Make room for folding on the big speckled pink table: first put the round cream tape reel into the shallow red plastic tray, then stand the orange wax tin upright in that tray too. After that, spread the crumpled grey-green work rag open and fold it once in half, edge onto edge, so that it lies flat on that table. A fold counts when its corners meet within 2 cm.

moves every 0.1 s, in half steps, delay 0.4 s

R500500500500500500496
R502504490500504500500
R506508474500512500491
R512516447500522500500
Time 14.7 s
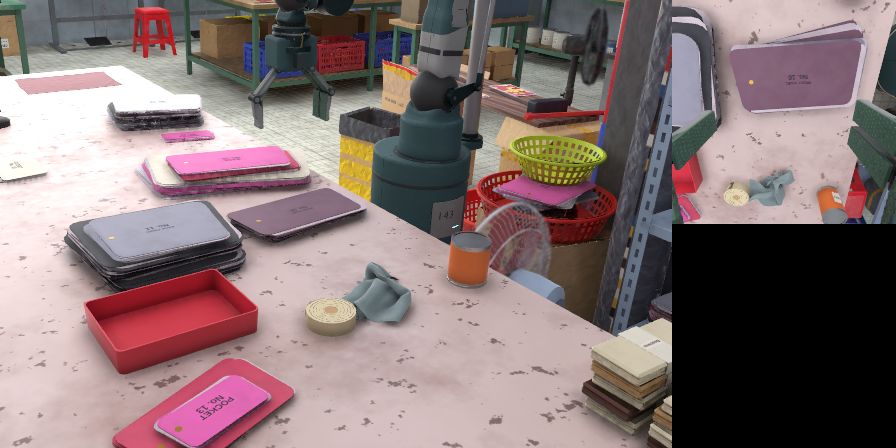C524 R473621676500600500583500556164e583471763

R520524422500532500496
R523532402500540500500
R526532394498544499496
R526534390497544497500
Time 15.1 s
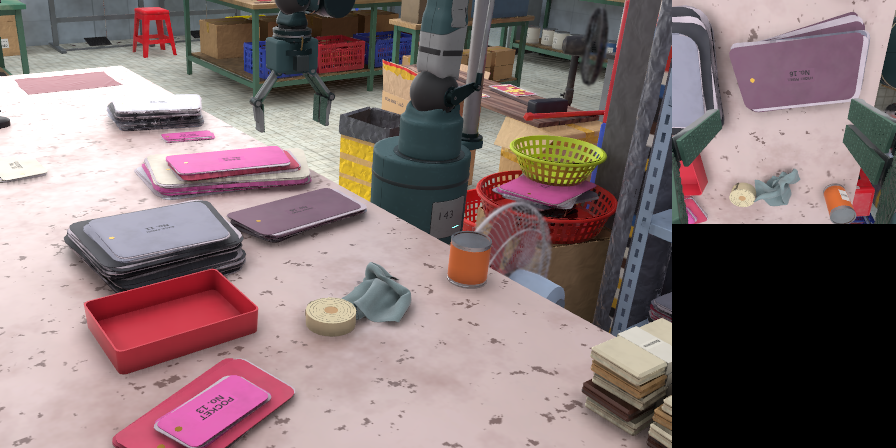C524 R475623670499600500588501548155e579470760

R525534392497544497495
R523534391496544499500
R526534390494546498496
R526534390494546498500
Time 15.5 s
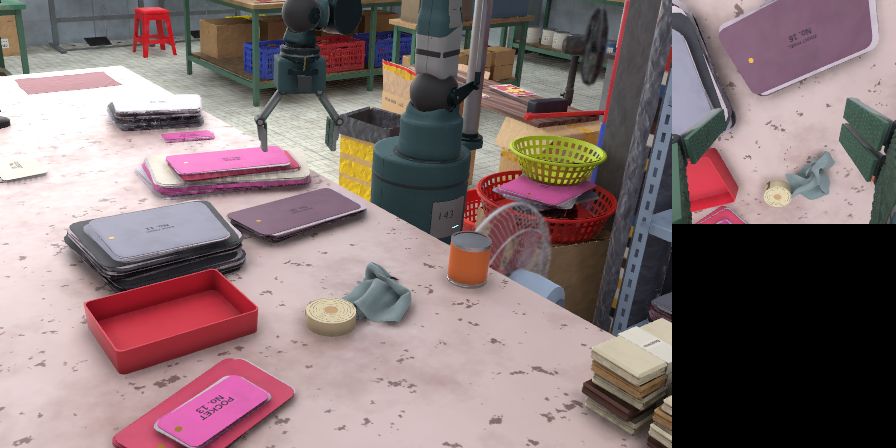C524 R480631648499600502598501517147e566470748

R526534390494544498496
R526534390494544498500
R525536392496544499500
R525536392496544499500
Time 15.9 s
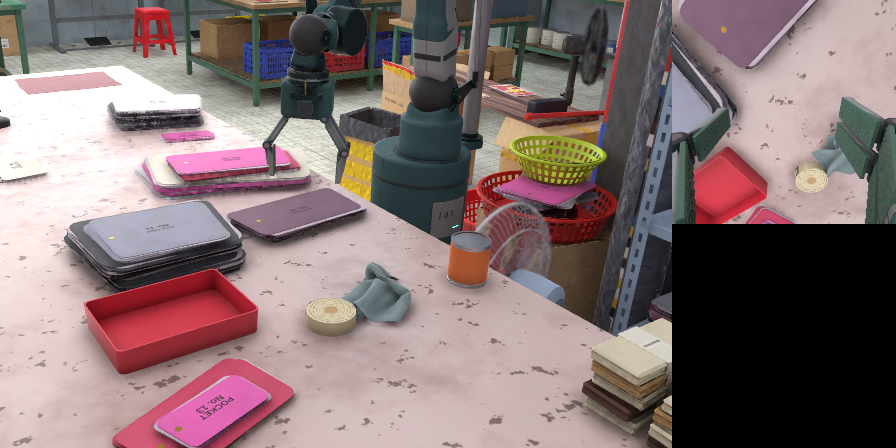C524 R487639621499600502598502478135e556473730

R525536392494540498500
R523536397494532498500
R521538403496520499497
R521542407496510499500
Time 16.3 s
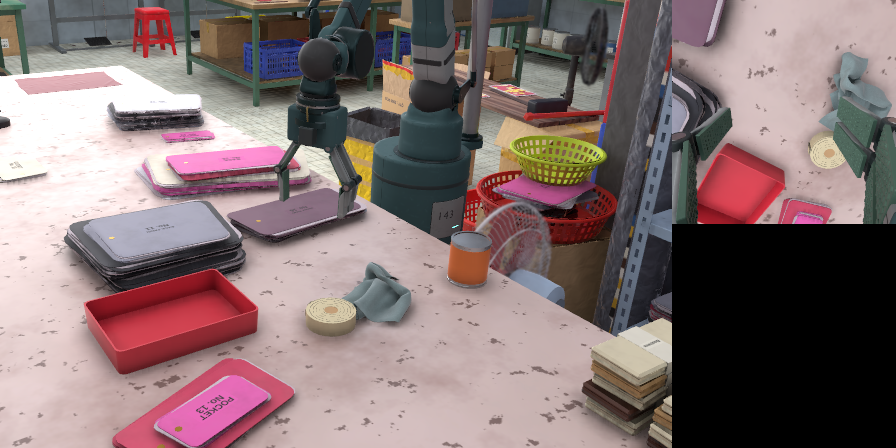C524 R492646600499600502587502450134e549478711

R520544409496504499497
R519542413
R519540419
R515534435
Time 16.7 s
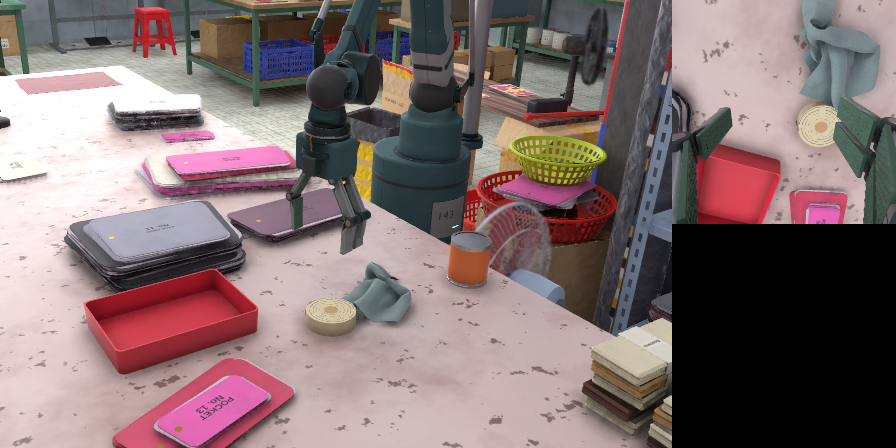C524 R497655579499600502577502436134e545486692

R509524454
R505512476
hold
R498500499
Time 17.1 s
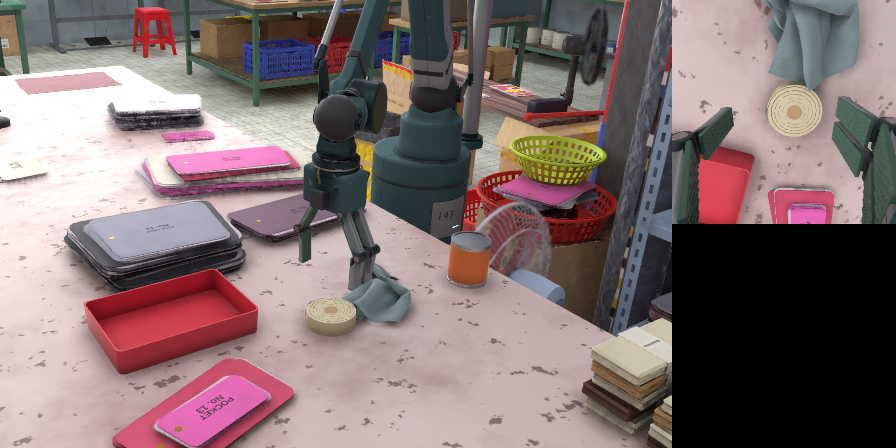C524 R501664560500600502576501435131e543494677

hold
hold
R501506498
R501518498
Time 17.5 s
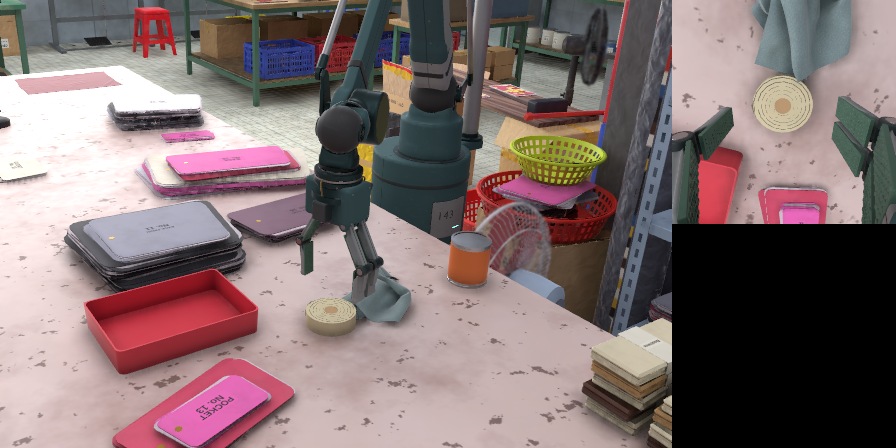C524 R501665558500600501576501435131e543496675

R501538496
R500556496
R500560496
R500550500
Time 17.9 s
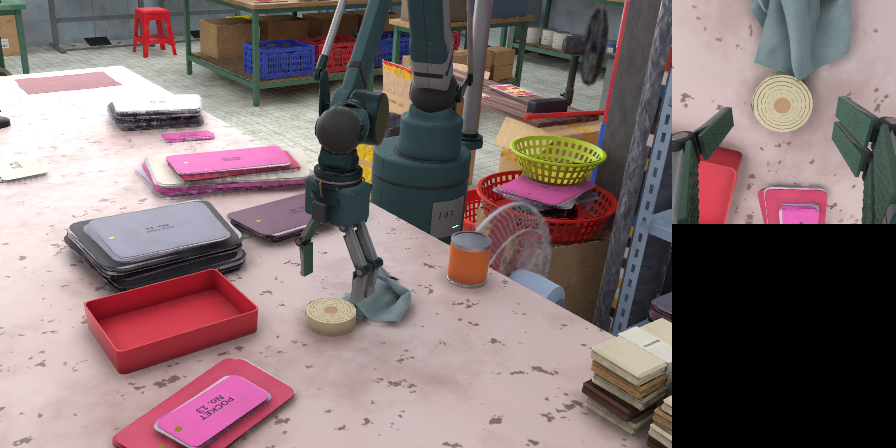C524 R501667558500600500576500435131e543496674

R500536500
R500520500
R501510498
hold
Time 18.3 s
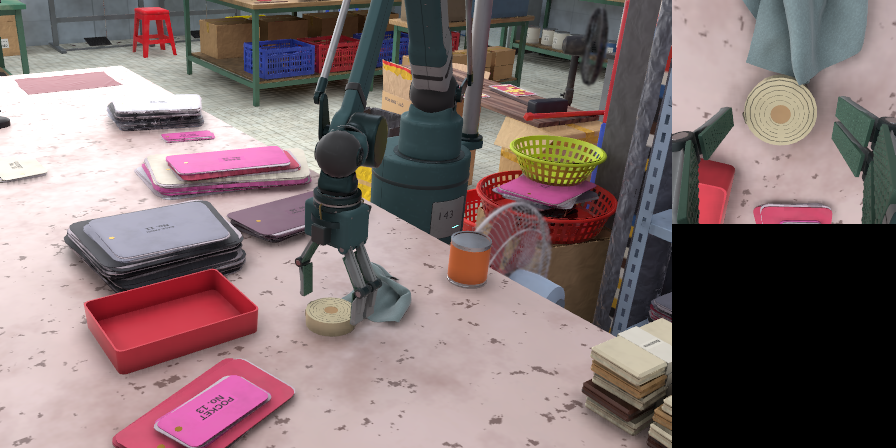C524 R501679557500600500576500435131e540502667

R500500500
R499498502500500500460
R500500500500500500460
R500500500500500500460
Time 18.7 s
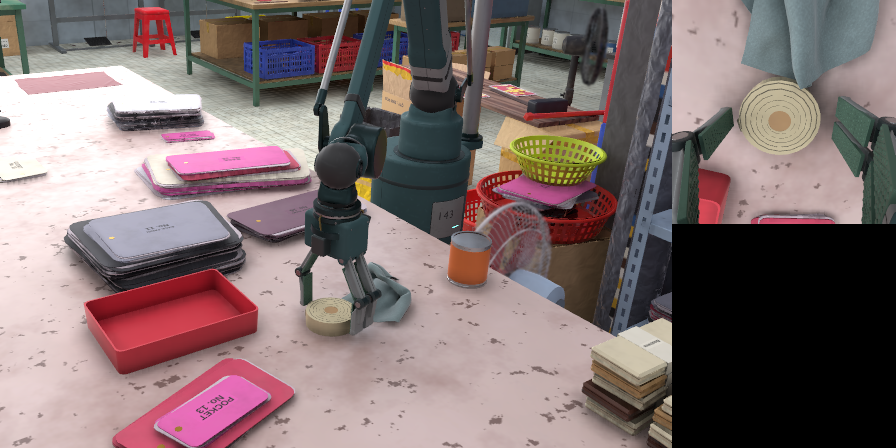C524 R501682557500600500576500435131e540503665

hold
R500500500500500500468
hold
hold
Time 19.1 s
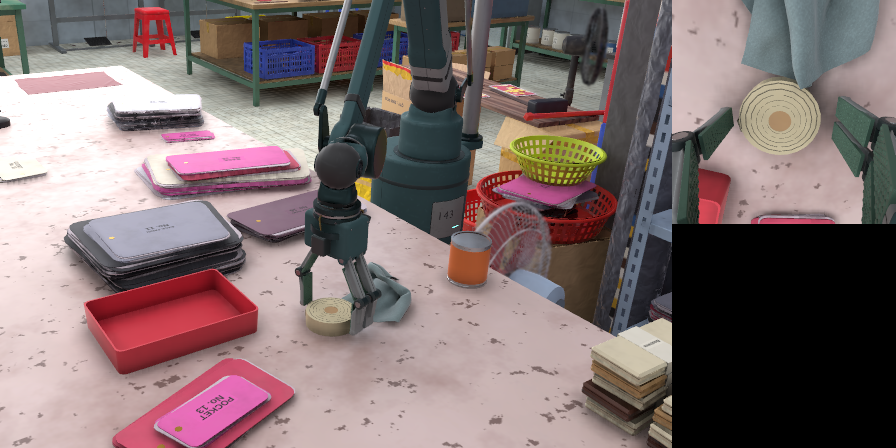C524 R501682557500600500576500435119e540503665

hold
hold
hold
R500490500
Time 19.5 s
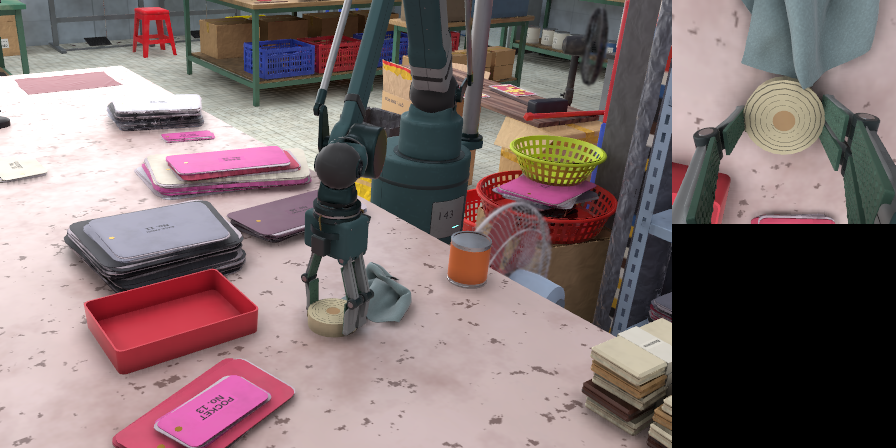C524 R501682557500600500576500435096e540503665

R498474499
R491452501
R483432500
R468422498
R451428498
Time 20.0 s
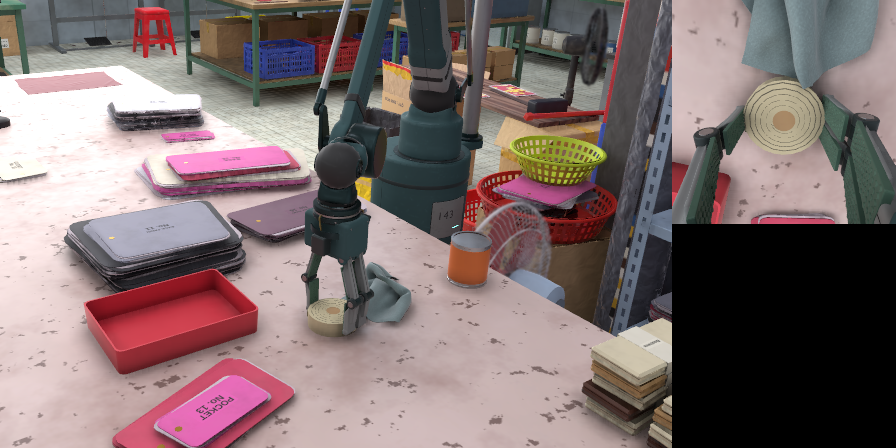C524 R501680557500600500576500435096e540502667

R426448497
R405470497
R391488494
R384498495
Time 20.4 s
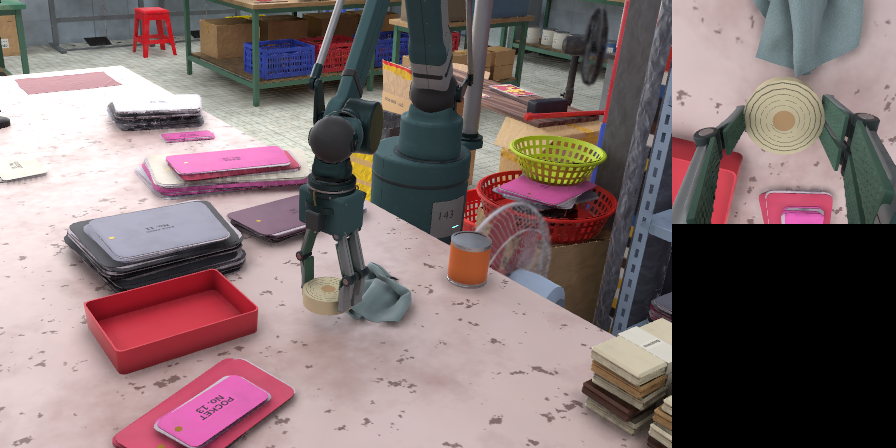C524 R496665557500600501576500436096e540497674

R381502497
R381502497
R382500495
R386504496
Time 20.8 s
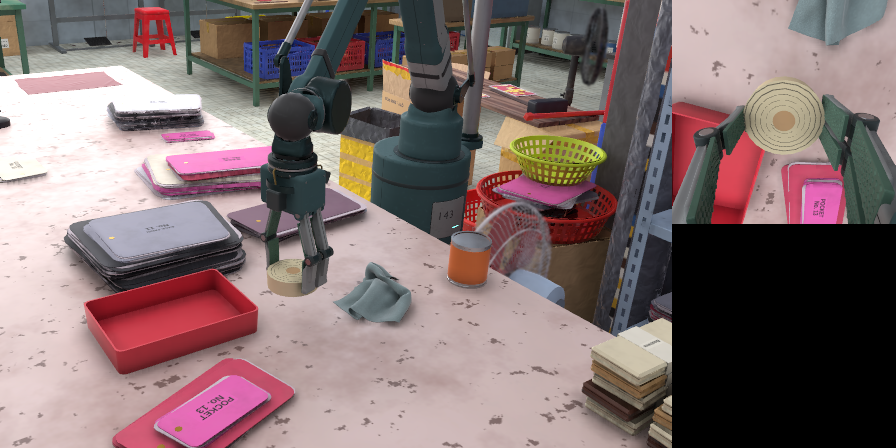C524 R472659556501600501576499436096e531500674

R398510497
R415516497
R443516497
R468514498
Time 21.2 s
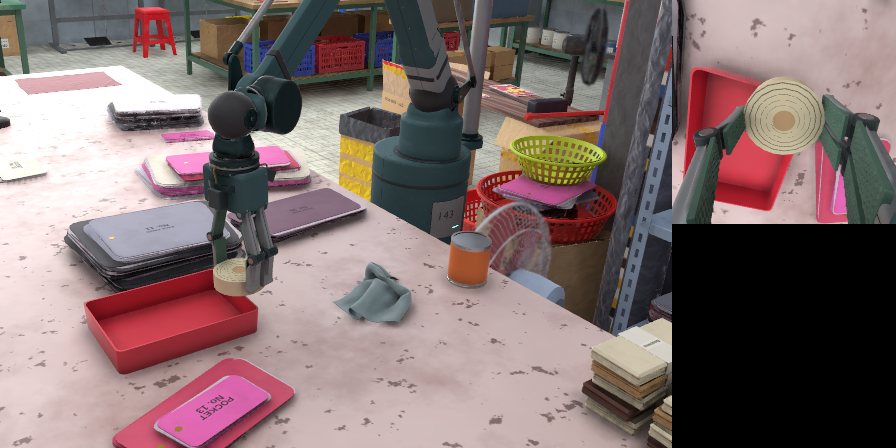C524 R449660555502600501576499436096e519507671

R487508499
R496504500
hold
hold
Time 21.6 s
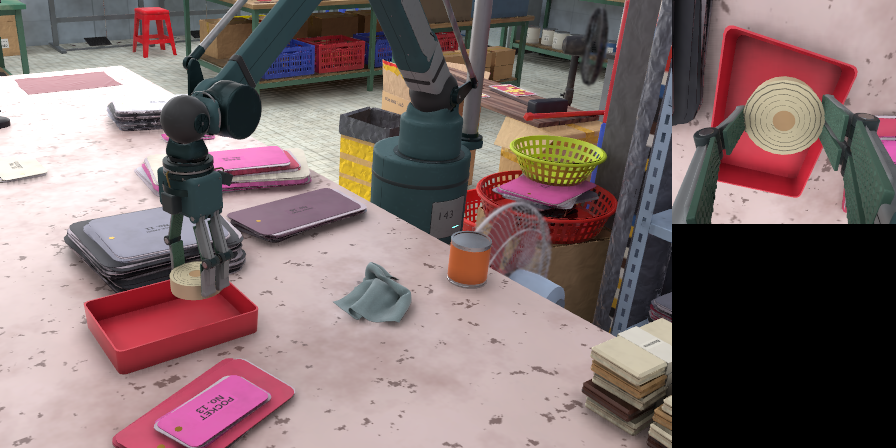C524 R433662555501600500576499435096e512512669

R500514500
R500532500
R500552500
R502562501
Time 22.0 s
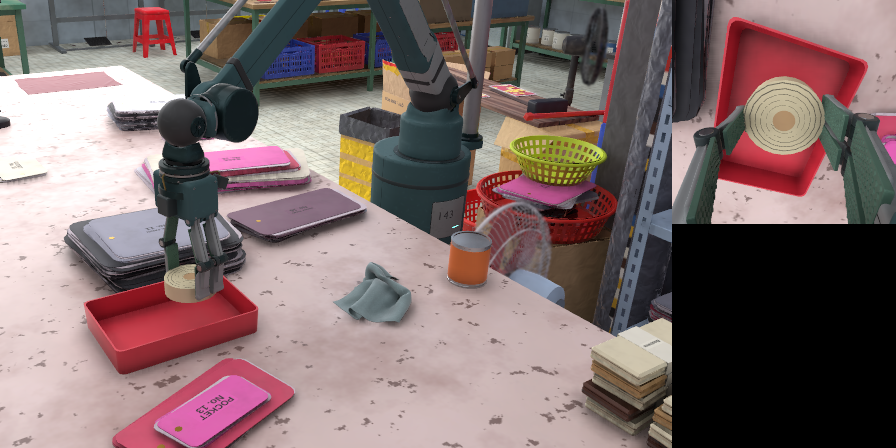C524 R432663555500600500576500435096e512512669

R500558500
R500542500
R500524500
R500514500500500500521
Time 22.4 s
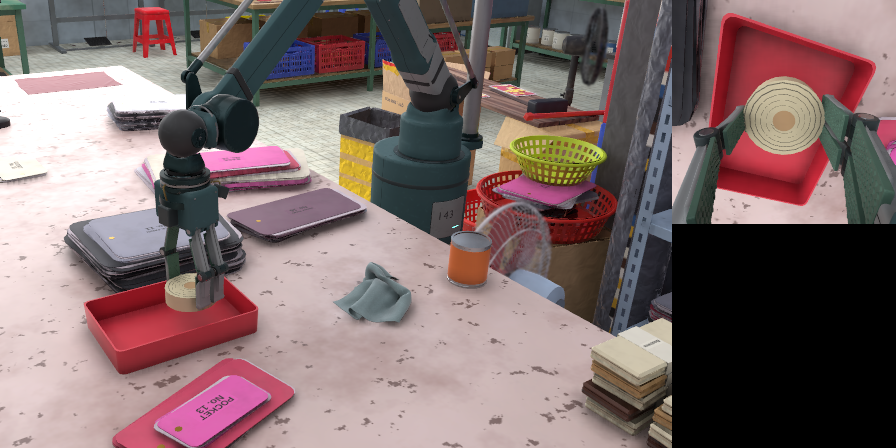C524 R432672555500600500576500435096e509517665

hold
hold
R500500500
hold
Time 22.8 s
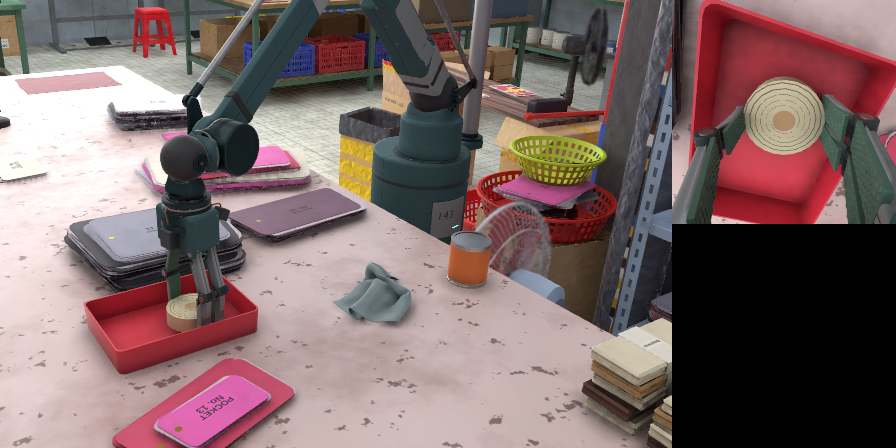C524 R432681555500600500576500435096e508520663

hold
hold
hold
R500486500
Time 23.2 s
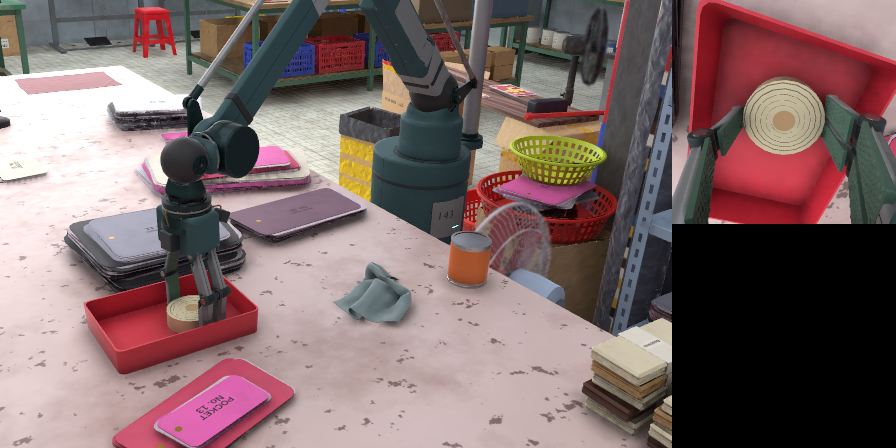C524 R432681555500600500576500435117e508520663

R500470500
R506448502
R511434504
R532432512
R555442519
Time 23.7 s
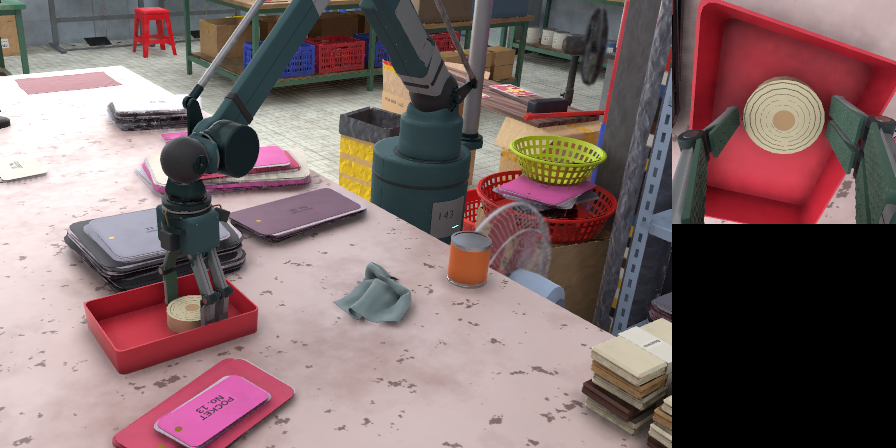C524 R432679555500600500576500435117e509518664

R580448527
R592456534
R598460536
R598462536
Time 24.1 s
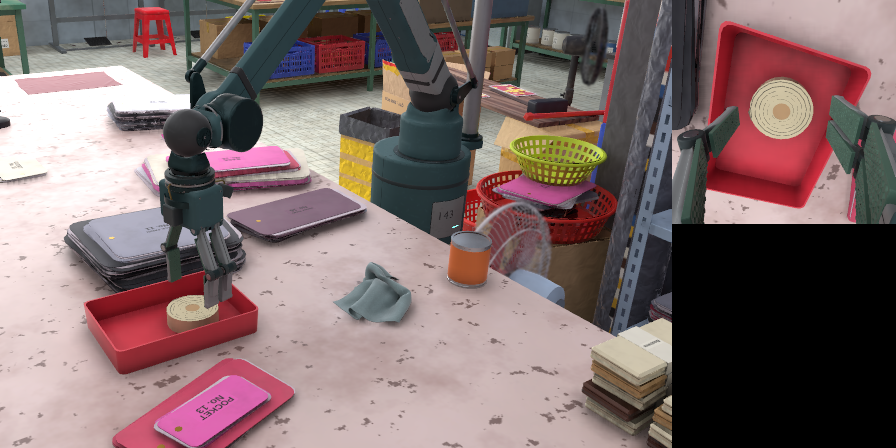C524 R437665557500600500576500435117e515509671

R598464536
R599466537
R599472537
R601482537
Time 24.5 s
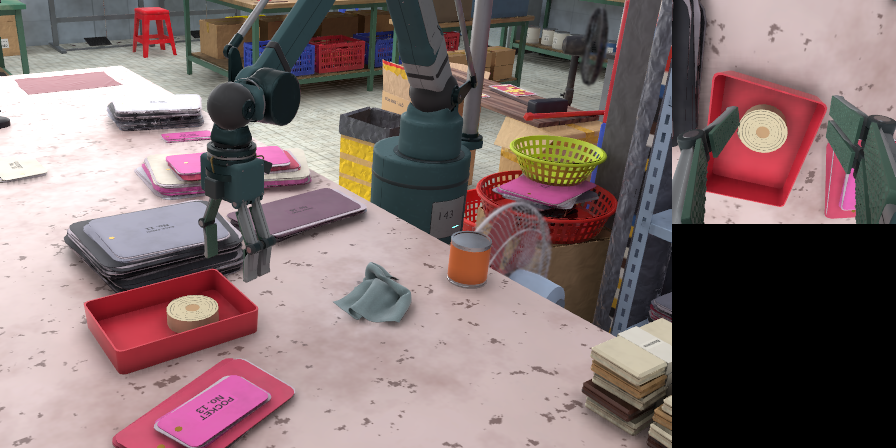C524 R457655564499600499576501435117e529496681

R604492536
R606498537
R605500539
R605500539
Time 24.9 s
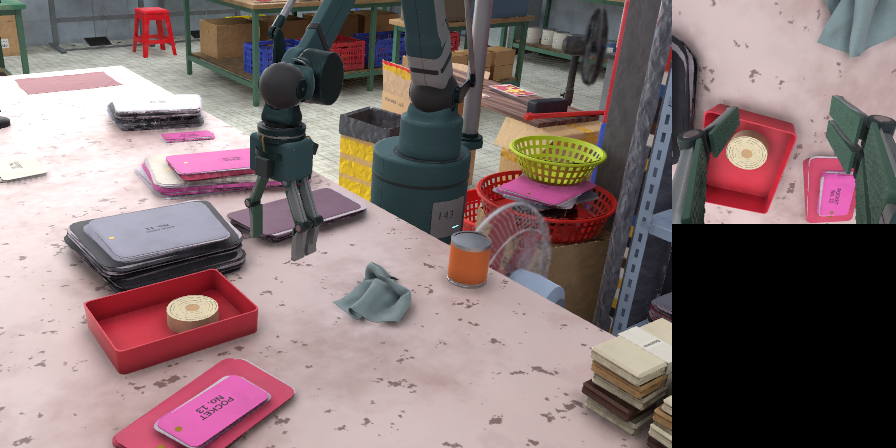C524 R479648572498600499576501435117e541487692

R603500538
R603502538
R605502539
R606500537
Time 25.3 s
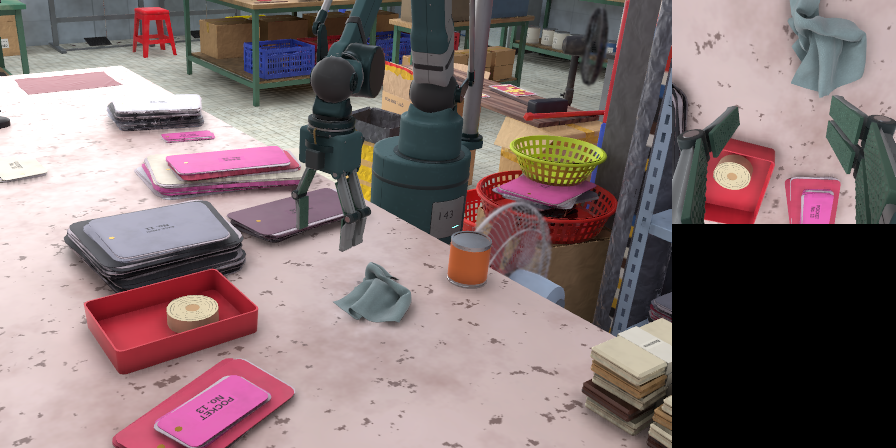C524 R502648580498600499576501435117e551481701

R606500537
R605500539
R605500539
R606500537
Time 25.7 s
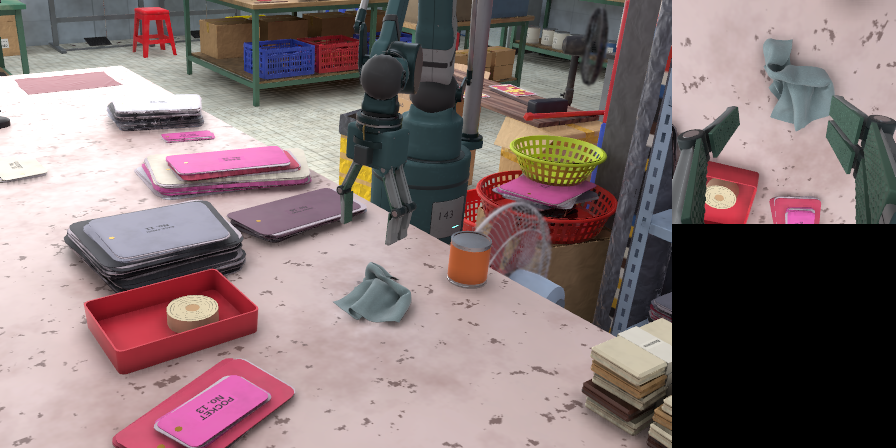C524 R526648589498600499576501435117e560477710

R606502537
R605502539
R599500537
R590500533
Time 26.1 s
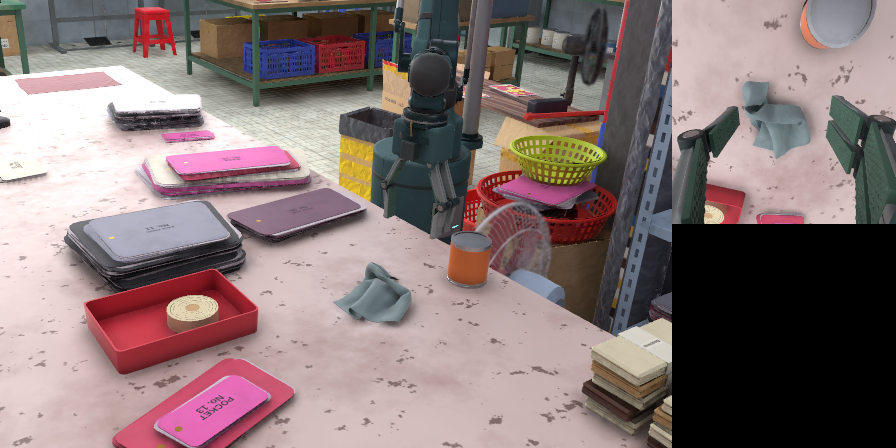C524 R549648597498600499576501435117e567474718

R568500524
R544500515
R521500506
hold
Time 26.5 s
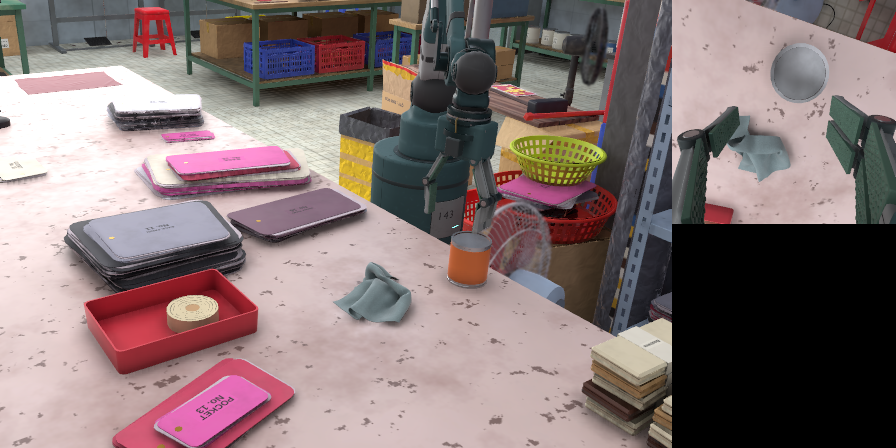C524 R571648605497600499576501435117e572473725

hold
hold
R497512501
R496524505
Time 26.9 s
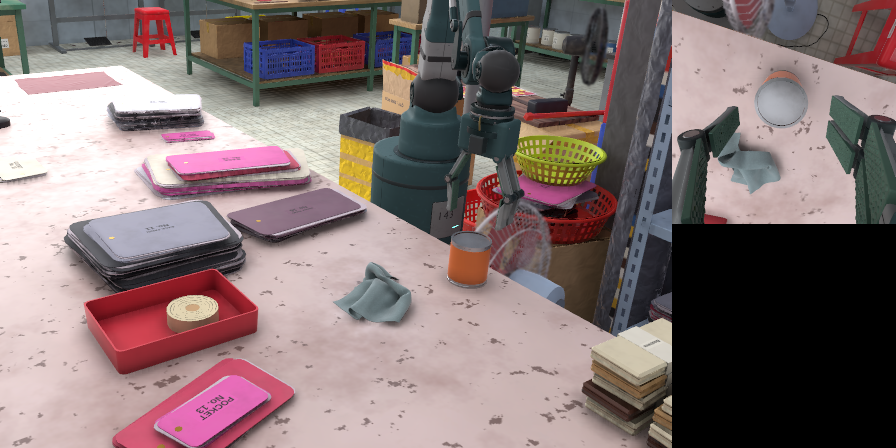C524 R579648608499600500576501435117e573472727

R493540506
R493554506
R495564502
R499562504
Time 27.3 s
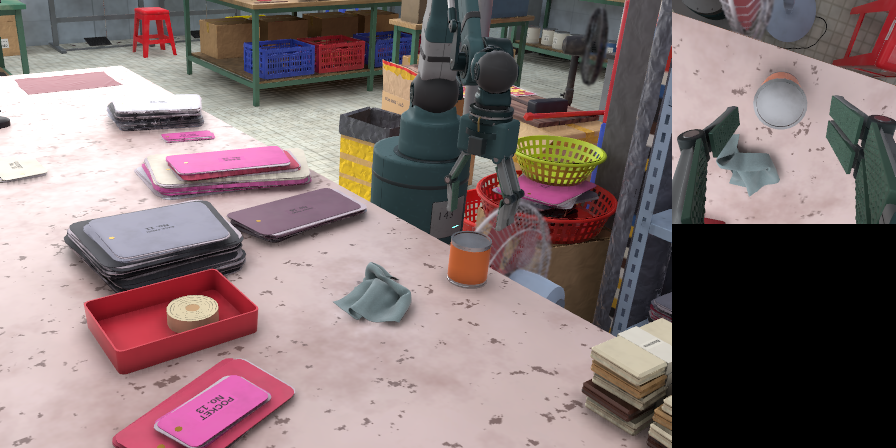C524 R579649608500600500576500435117e573473725

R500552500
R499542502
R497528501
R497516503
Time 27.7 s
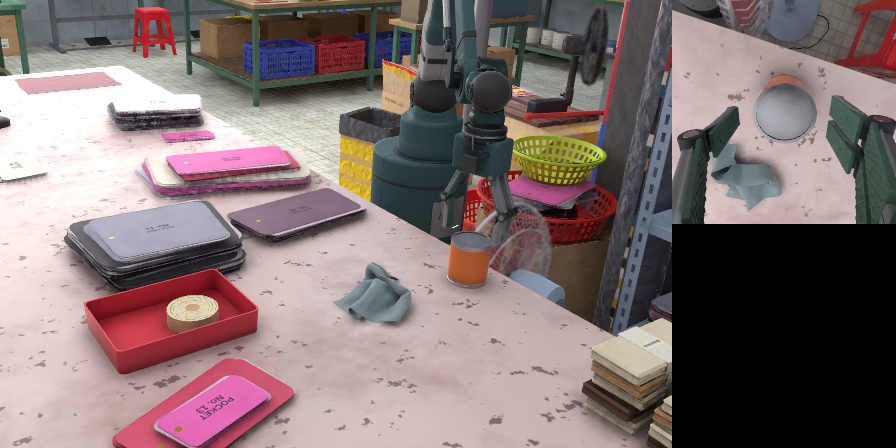C524 R578662609500600500576500435117e573476713

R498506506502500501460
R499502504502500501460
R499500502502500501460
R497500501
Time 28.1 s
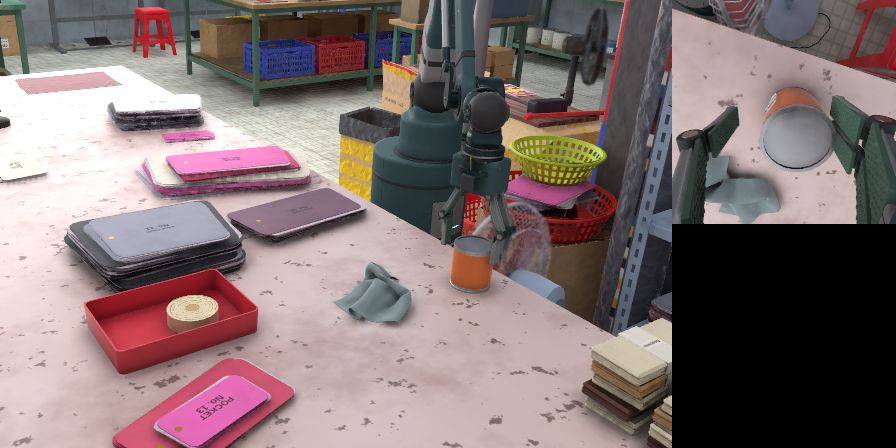C524 R578670609500600499576499436118e573478706

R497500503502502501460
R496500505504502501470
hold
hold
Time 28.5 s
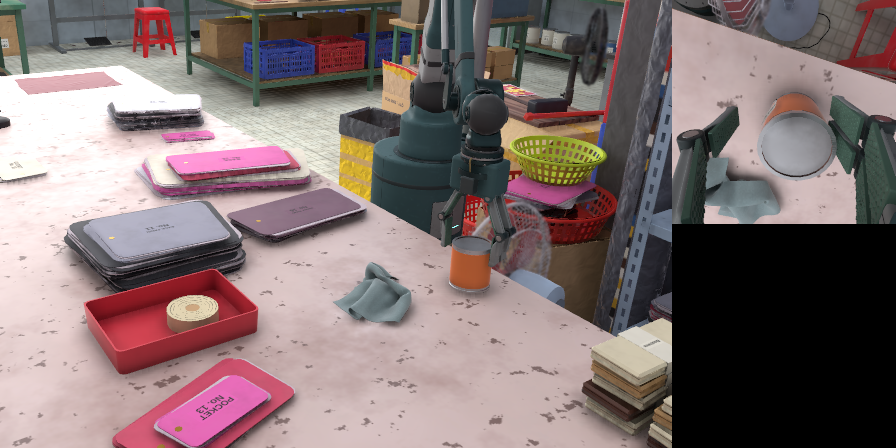C524 R578670609501600499577499436111e573478706

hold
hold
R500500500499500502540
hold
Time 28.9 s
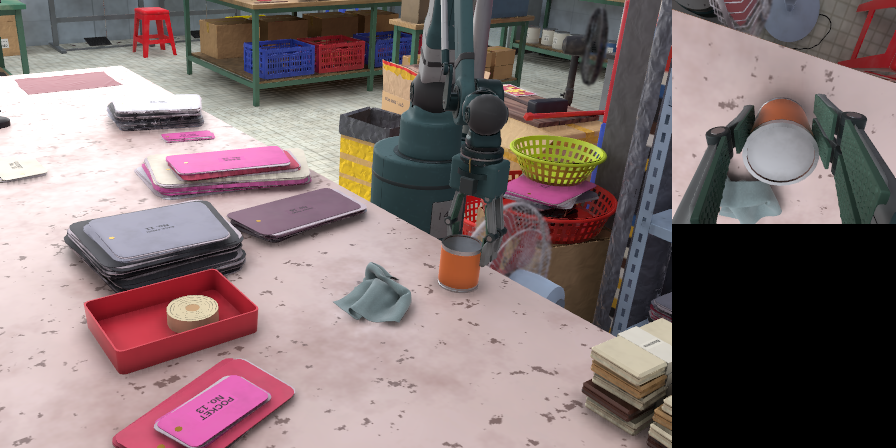C524 R578670610500600500576500435078e573478706

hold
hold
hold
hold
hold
